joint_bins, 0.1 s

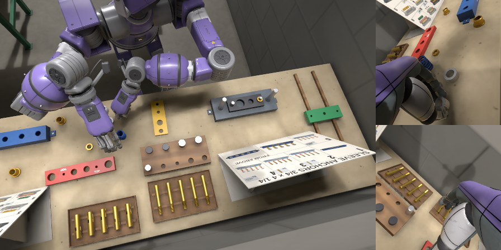R joints 117 52 -37 117 -106 115 -130, 480 -227 249, 0 0 -100, 100 0 0, 96, tips 15 -12 123, 21 106 124, 4 106 125, -13 107 122. L joints 123 5 -88 118 61 -70 56, 347 -183 51, 0 0 -100, -47 88 0, 14, tips 15 -30 124, 24 -59 125, 6 -60 125, -10 -41 57. Torso joints 330. Base. Camera 748 -120 920, -27 16 -95, 41 91 4

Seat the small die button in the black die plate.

128 128 128 128 128 128 128 255 128 128 128 128 128 128 128 128 128 128 128 128 134 131 134 128 138 126 124 1 128 128 128 128 128 128 128 128 128 128 128 128 128 128 128 128
